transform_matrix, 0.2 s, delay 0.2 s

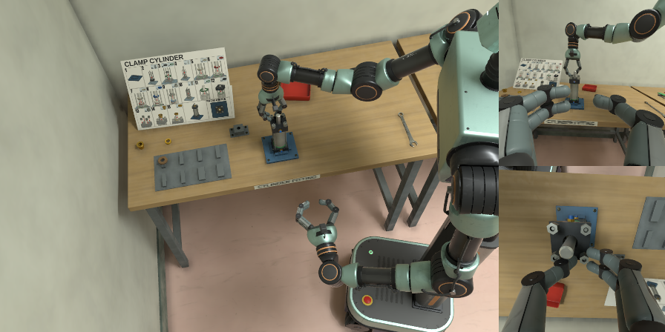R 622 -261 1042, 0 0 -100, 90 44 0, 13, tips 0 -15 145, 12 15 146, -12 14 146. L 422 95 1080, 37 -92 11, -93 -37 0, 29, tips 0 24 129, 12 -23 131, -12 -23 131. Base. Camera 371 761 2317, 19 -52 -84, -97 -21 -9
right matrix: -0.438 0.899 0.002 0.622 0.899 0.438 0.002 -0.261 0.001 0.003 -1.000 1.042; gripper: 0.013; thumb: 0.000 -0.015 0.145; index: 0.012 0.015 0.146; middle: -0.012 0.014 0.146
left matrix: -0.038 -0.929 0.368 0.422 0.099 -0.370 -0.924 0.095 0.994 0.001 0.106 1.080; gripper: 0.029; thumb: 0.000 0.024 0.129; index: 0.012 -0.023 0.131; middle: -0.012 -0.023 0.131
base: 0.000 0.000 0.000

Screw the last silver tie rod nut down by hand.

right matrix: -0.931 0.366 -0.004 0.624 0.366 0.931 0.001 -0.262 0.004 0.000 -1.000 1.042
left matrix: -0.039 -0.929 0.368 0.422 0.099 -0.370 -0.924 0.095 0.994 0.001 0.106 1.080; index: 0.012 -0.022 0.131; middle: -0.012 -0.023 0.130
